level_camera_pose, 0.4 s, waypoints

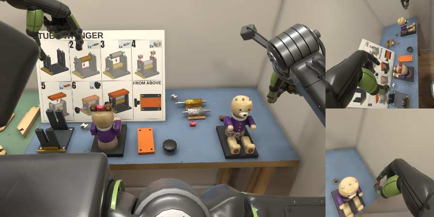R 290 354 498, -4 98 19, 79 -9 60, 5, tips 15 32 124, 16 59 125, 7 45 63, -10 42 56, -22 42 51. L -224 225 491, 0 100 0, -80 0 -60, 43, tips 15 -7 124, 15 -86 125, 6 -43 74, -10 -41 65, -21 -39 60. Camera 546, 0 62 78, 100 0 0
R573588374496598519579491560005t500500500i500500500m500500500r500500500l500500500 L444556373500600500420500440043t500500500i500500500m500500500r500500500l500500500

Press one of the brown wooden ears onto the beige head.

R561587380503598519595491529000t501514496i502486495m500499501 Lt500501500i500499500
